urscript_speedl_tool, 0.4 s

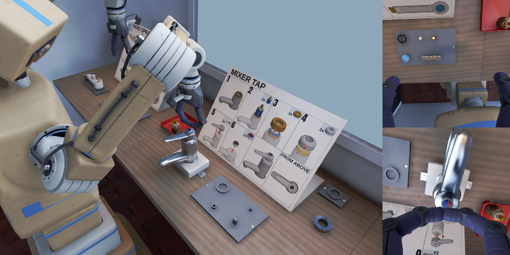R -4 511 661, 0 100 0, -74 0 67, 0, tips 0 -9 129, 0 2 129. L -247 407 929, 0 100 0, 64 0 -77, 126, tips 0 75 146, 0 -74 147. Base. Camera 677, 0 62 79, 100 0 0

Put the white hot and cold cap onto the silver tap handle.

speedl(in_tool([0.004, -0.004, -0.102, 0.00, 0.00, 0.02]), a=5) # right
rq_move(0) # right
set_thumb([0.000, -0.169, 0.040]) # right
set_index([0.000, 0.195, 0.048]) # right
speedl(in_tool([0.000, 0.000, 0.000, 0.00, 0.00, 0.00]), a=5) # left
rq_move(0) # left
set_thumb([0.000, 0.000, 0.000]) # left
set_index([0.000, 0.000, 0.000]) # left
set_base([0.000, 0.000, 0.000])
